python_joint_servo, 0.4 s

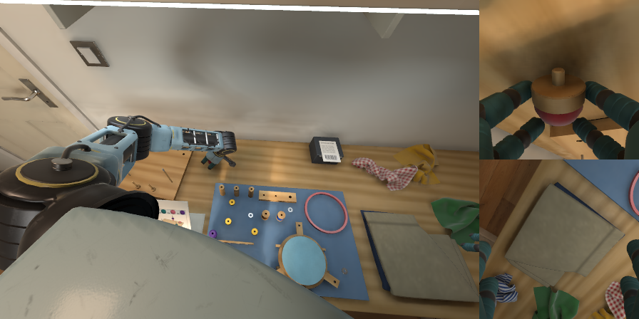R joints 85 94 -86 113 90 -88 -41, 378 -440 322, 0 0 -100, 50 87 0, 112, tips 19 -66 131, 19 66 131, -19 66 131, -19 -66 131. L joints 47 44 -87 76 41 -77 46, 449 370 38, 2 47 -88, -100 5 0, 38, tips 18 26 131, 19 -28 131, -19 -21 130, -19 20 130. Torso joints 843. Base. Head 29 57. Camera 114 33 750, 47 26 -84, 48 -88 0
right.servo_j([1.479, 1.647, -1.507, 1.975, 1.567, -1.536, -0.722])
right.gripper.move(0.112)
right.move_thumb(0.019, -0.066, 0.131)
right.move_index(0.019, 0.066, 0.131)
right.move_middle(-0.019, 0.066, 0.131)
right.move_ring(-0.019, -0.066, 0.131)
left.servo_j([0.824, 0.762, -1.511, 1.328, 0.708, -1.337, 0.796])
left.gripper.move(0.038)
left.move_thumb(0.018, 0.026, 0.131)
left.move_index(0.019, -0.028, 0.131)
left.move_middle(-0.019, -0.021, 0.130)
left.move_ring(-0.019, 0.020, 0.130)
torso.move(0.843)
base.move(0.000, 0.000, 0.000)
head.move(0.500, 1.000)

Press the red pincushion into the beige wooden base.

left.servo_j([0.802, 0.642, -1.558, 1.245, 0.610, -1.558, 0.989])
left.gripper.move(0.023)
left.move_thumb(0.018, 0.022, 0.130)
left.move_index(0.019, -0.020, 0.130)
head.move(0.499, 0.998)
